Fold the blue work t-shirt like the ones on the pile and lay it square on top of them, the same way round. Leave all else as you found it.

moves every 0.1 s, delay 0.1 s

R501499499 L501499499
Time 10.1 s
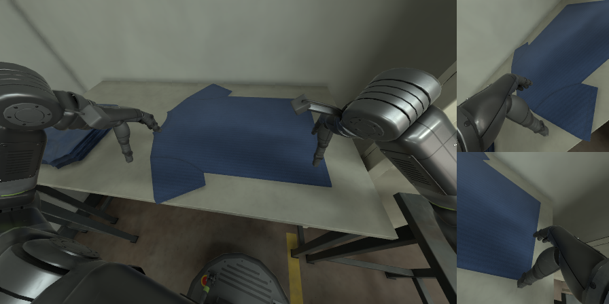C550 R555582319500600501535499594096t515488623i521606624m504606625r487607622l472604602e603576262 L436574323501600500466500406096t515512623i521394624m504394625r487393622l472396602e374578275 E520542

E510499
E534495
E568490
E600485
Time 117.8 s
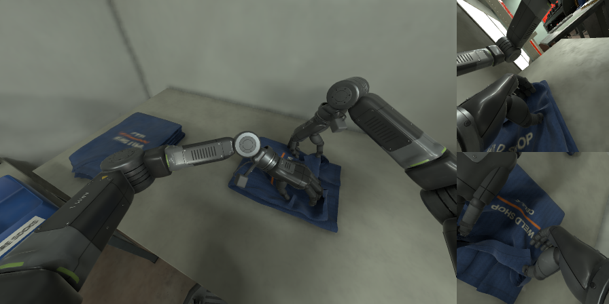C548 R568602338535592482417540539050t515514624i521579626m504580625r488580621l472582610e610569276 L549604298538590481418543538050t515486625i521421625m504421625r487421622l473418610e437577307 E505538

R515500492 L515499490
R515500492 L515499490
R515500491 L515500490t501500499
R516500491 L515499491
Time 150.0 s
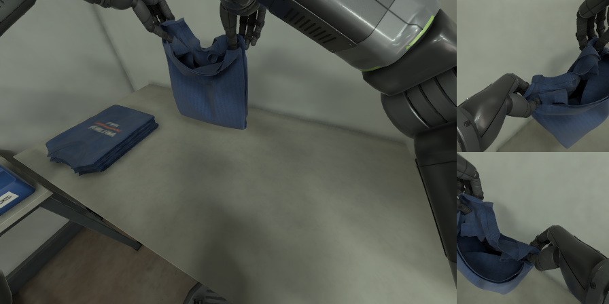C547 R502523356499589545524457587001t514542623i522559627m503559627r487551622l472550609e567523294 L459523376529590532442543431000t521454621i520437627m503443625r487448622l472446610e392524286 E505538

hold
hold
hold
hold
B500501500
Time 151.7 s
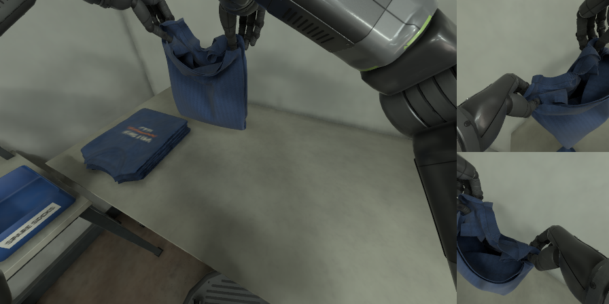C547 R502524356499589545525457587001t514542623i522559627m503559627r487551622l472550609e569523293 L458523376529590532442543431000t521454621i520437627m503443625r487448622l472446610e395524285 E505538

B509565501
B509564501
B509563500
R503498498 B508560500
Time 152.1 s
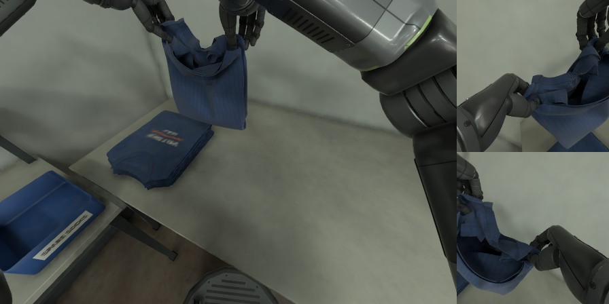C547 R502524356499589545525457587001t514542623i522559627m503559627r487551622l472550609e567523294 L459523376529590532442543431000t521454621i520437627m503443625r487448622l472446610e392524286 E505538

B508557501
B507553501
B507548501
B506543500
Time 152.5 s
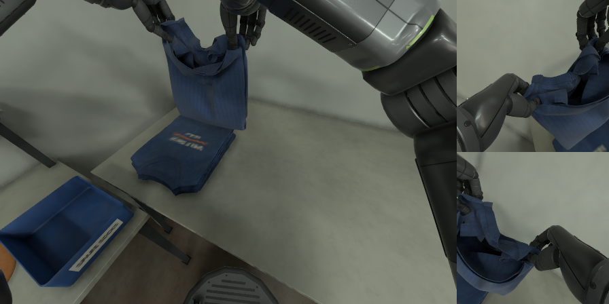C547 R503523356499589545525457587001t514542623i522559627m503559627r487551622l472550609e567523294 L459524376529590532442543431000t521454621i520437627m503443625r487448622l472446610e393524286 E505538

B505536500
B504529500
B503521501
B502514500
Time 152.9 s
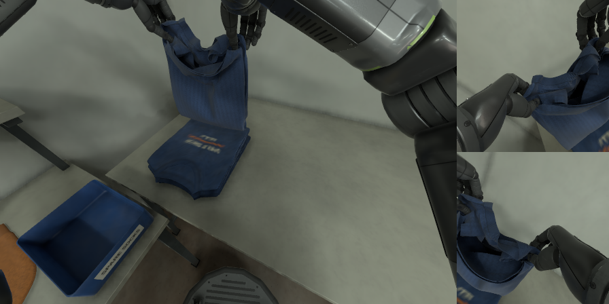C547 R503523355499589545525457587001t514542623i522559627m503559627r487551622l472550609e569523293 L459523376529590532442543431000t521454621i520437627m503443625r487448622l472446610e394524286 E505538

B501507500
hold
hold
hold
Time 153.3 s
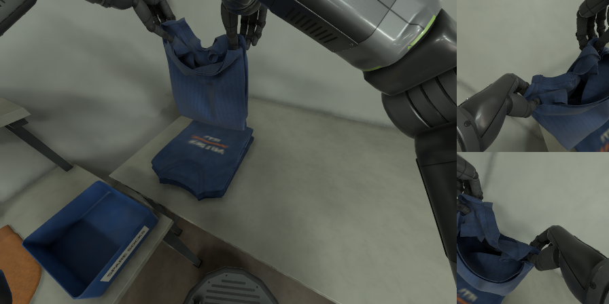C547 R503523356499589545525457587001t514542623i522559627m503559627r487551622l472550609e567523294 L459523376529590532442543431000t521454621i520437627m503443625r487448622l472446610e392524286 E505538

hold
hold
hold
hold
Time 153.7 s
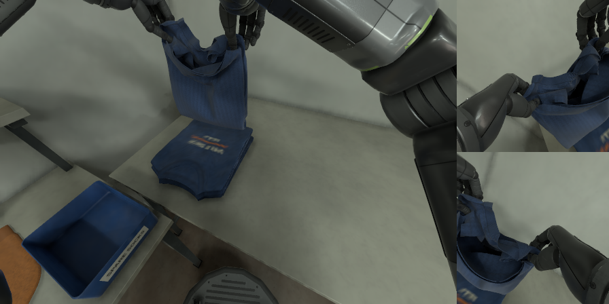C547 R502523356499589545525457587001t514542623i522559627m503559627r487551622l472550609e566523294 L459523376529590532442543431000t521454621i520437627m503443625r487448622l472446610e392524286 E505538

hold
hold
hold
hold
hold
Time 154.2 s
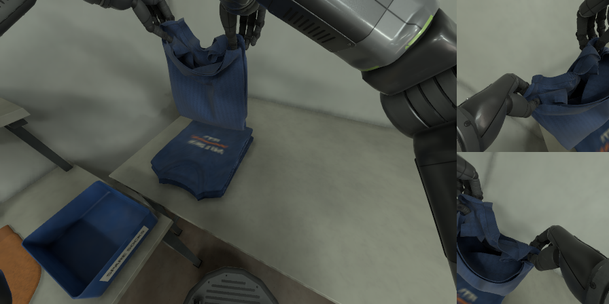C547 R502523356499589545525457587001t514542623i522559627m503559627r487551622l472550609e566523294 L459523376529590532442543431000t521454621i520437627m503443625r487448622l472446610e392524286 E505538

hold
hold
hold
R506500508 L506499508
R512501517 L512500517500500501500
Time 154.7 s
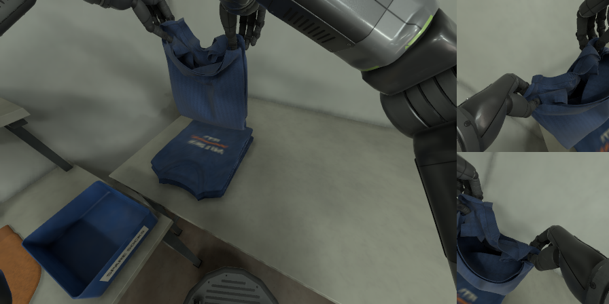C547 R503523357499589545524457587001t514542623i522559627m503559627r487551622l472550609e567523294 L459523377529590532442544431000t521454621i520437627m503443625r487448622l472446610e393524287 E505538

R515503522 L515501523
R515502521 L515502522
R513501519 L513500520
R513500518 L512500518
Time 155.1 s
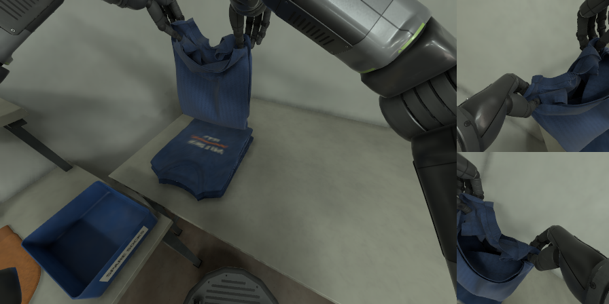C548 R508525365499590544525457587001t514542623i522559627m503559627r487551622l472550609e568525294 L464524386528590532442543431000t521454621i520437627m503443625r487448622l472446610e402524293 E505538

R512503517 L512502518
R513506517 L512506518
R513508516 L512508517
R512508515 L511510515
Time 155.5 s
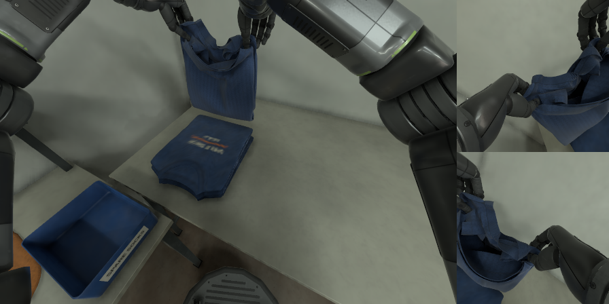C547 R512527372499590545525457587001t514542623i522559627m503559627r487551622l472550609e569527295 L468526393529590532442543431000t521454621i520437627m503443625r487448622l472446610e408524297 E505538

R508513508e505506501 L507513508e508505504
R504518500 L502517500
R499519491 L497518492
R496517487 L495516487
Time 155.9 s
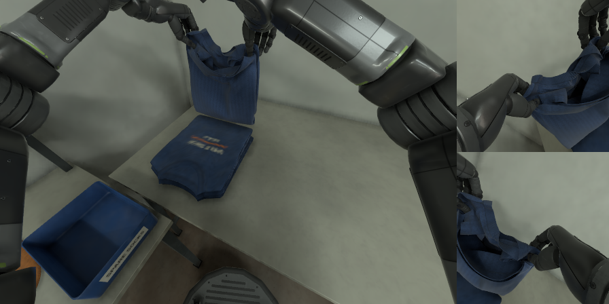C547 R514533375499589545525457587001t514542623i522559627m503559627r487551622l472550609e571530295 L470533396528590532442543431000t521454621i520437627m503443625r487448622l472446610e411526299 E505538

R495515485 L493515485
R495513484 L493514484
R494513483 L493513484
R493512483 L493512483
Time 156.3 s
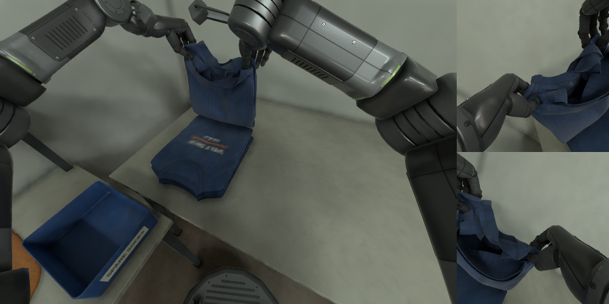C547 R512540368499589545525457587001t514542623i522559627m503559627r487551622l472550609e574535296 L467540390528590532442543431000t521454621i520437627m503443625r487448622l472446610e400531295 E505538

R493511482 L493511482
R493511481 L492510481
R493510482 L493509481e483502488
R493510483 L493510482
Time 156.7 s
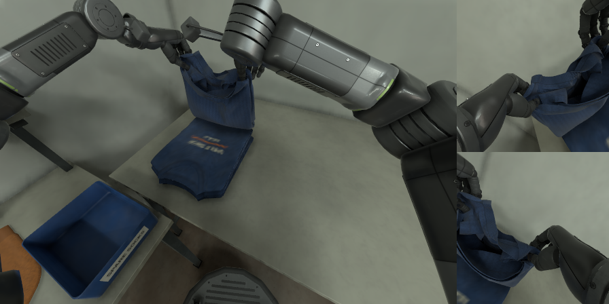C547 R509545363499589545525456587001t514542623i522559627m503559627r487551622l472550609e574537296 L464544385528590532442543431000t521454621i520437627m503443625r487448622l472446610e394533291 E505538

R502497503 L501499499
R505494509500500500500
R506493507
hold
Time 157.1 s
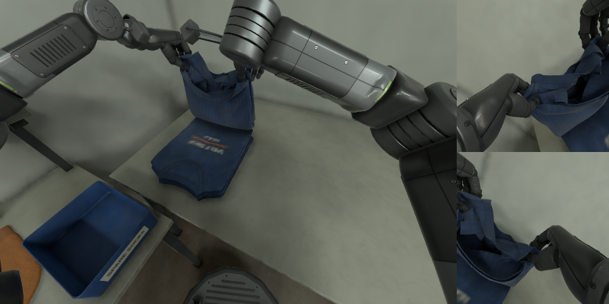C547 R509545363499589545525457587001t514542623i522559627m503559627r487551622l472550609e574537296 L464544385528590532442543431000t521454621i520437627m503443625r487448622l472446610e394533291 E505538

hold
hold
hold
hold
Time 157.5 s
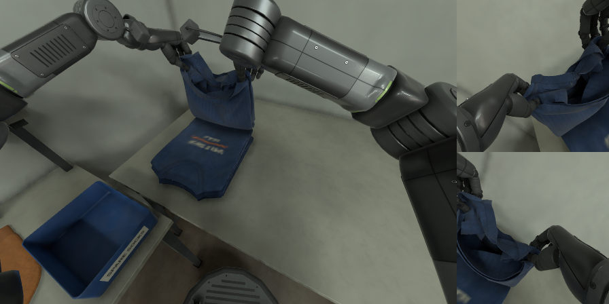C547 R509544363499589545525457587001t514542623i522559627m503559627r487551622l472550609e574537296 L464544385528590532442543431000t521454621i520437627m503443625r487448622l472446610e394533291 E505538

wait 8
R500498499 L500498499
R499498500 L499498499 B499498500
R497499500 L497498500 B499496500
R496499501 L496498501 B498494500
R495499502 L494498502 B497493500
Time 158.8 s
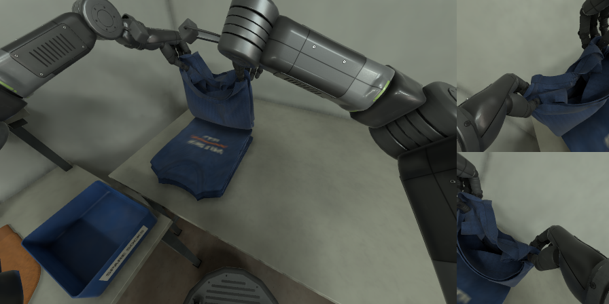C547 R508544363499589545525456587001t514542623i522559627m503559627r487551622l472550609e574537297 L463544385529590532442543431000t521454621i520437627m503443625r487448622l472446610e394533291 E505538

R493499503 L492499503 B496492500
R490498503 L490498503 B496490500
R489498504 L489499504 B496489500
R489498505 L488499505 B496488500
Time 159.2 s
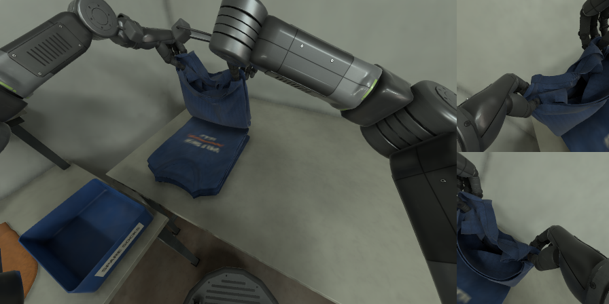C547 R504544365499589545525457587001t514542623i522559627m503559627r487551622l472550609e570537298 L460544387529590532442543431000t521454621i520437627m503443625r487448622l472446610e393534292 E505538

R488499506 L488498506 B495487500
R486499506 L487498506 B495486500
R485498505 L486498505 B494485500
R485498506 L485498506 B494484500
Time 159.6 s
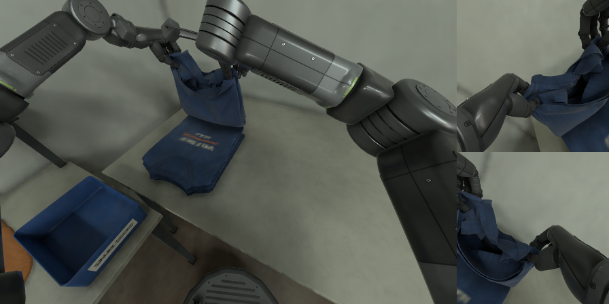C547 R498544368499589545525457587001t514542623i522559627m503559627r487551622l472550609e563536298 L453544390529590532442543431000t521454621i520437627m503443625r487448622l472446610e394535292 E505538

R485498506e483496500 L485498506 B494484500
R485499506 L485498506 B494484500
R485499507 L484499507 B494485500
R485499506 L485499506 B495485500
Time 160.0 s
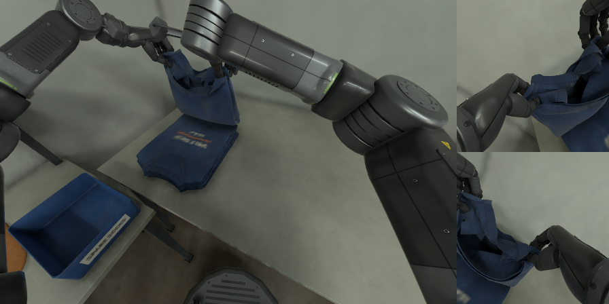C547 R492545371499589545525457587001t514542623i522559627m503559627r487551622l472550609e556535299 L447544393529590532442543431000t521454621i520437627m503443625r487448622l472446610e395537293 E505538

R485498506 L485499506 B495485499
R486498506 L486498506 B495486500
R488498505 L488498505 B495487500
R488498504 L488497504 B495487500
